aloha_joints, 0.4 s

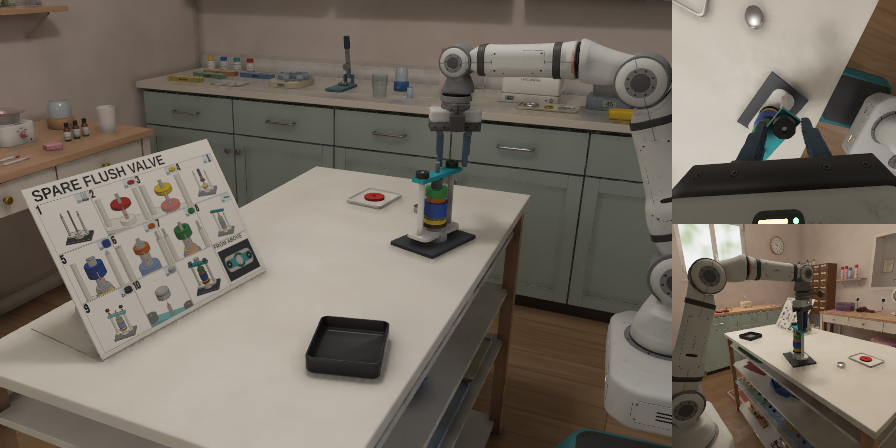R joints 7 13 81 0 86 -117, 554 -61 186, 0 0 -100, -94 -34 0, 45. Torso joints 245. Base. Camera 261 1426 597, 34 -87 -35, -93 -36 0
[0.123, 0.226, 1.414, 0.001, 1.503, -2.041, 0.41, 0.245, 0.000, 0.000, 0.000]

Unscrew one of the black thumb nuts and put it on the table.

[0.124, 0.224, 1.415, 0.002, 1.503, -1.531, 0.41, 0.245, 0.000, 0.000, 0.000]
